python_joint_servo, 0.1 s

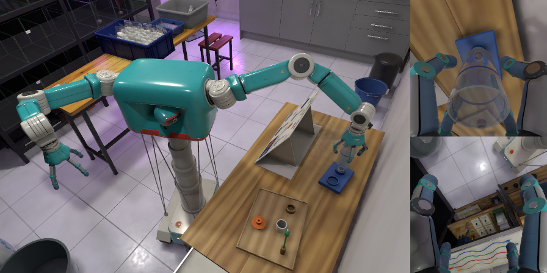R joints 95 50 -65 85 -78 104 147, 494 -189 354, 0 0 -100, 0 100 0, 126, tips 0 -73 123, 72 0 123, 0 72 123, -72 0 123. L joints 79 129 -133 68 -47 60 27, 35 807 158, 0 0 -100, -4 100 0, 73, tips 0 44 123, 45 0 123, 0 -43 123, -43 0 123. Torso joints 509. Base. Camera 930 525 1083, -66 -26 -70, -27 96 -10
right.servo_j([1.660, 0.876, -1.133, 1.476, -1.360, 1.810, 2.561])
right.gripper.move(0.126)
right.move_thumb(0.000, -0.073, 0.123)
right.move_index(0.072, 0.000, 0.123)
right.move_middle(0.000, 0.072, 0.123)
right.move_ring(-0.072, 0.000, 0.123)
left.servo_j([1.374, 2.247, -2.316, 1.184, -0.827, 1.039, 0.466])
left.gripper.move(0.073)
left.move_thumb(0.000, 0.044, 0.123)
left.move_index(0.045, 0.000, 0.123)
left.move_middle(0.000, -0.043, 0.123)
left.move_ring(-0.043, 0.000, 0.123)
torso.move(0.509)
base.move(0.000, 0.000, 0.000)

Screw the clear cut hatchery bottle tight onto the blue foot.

left.servo_j([1.314, 2.230, -2.299, 1.185, -0.777, 1.021, 0.776])
left.gripper.move(0.075)
left.move_middle(0.000, -0.044, 0.123)
left.move_ring(-0.045, 0.000, 0.123)
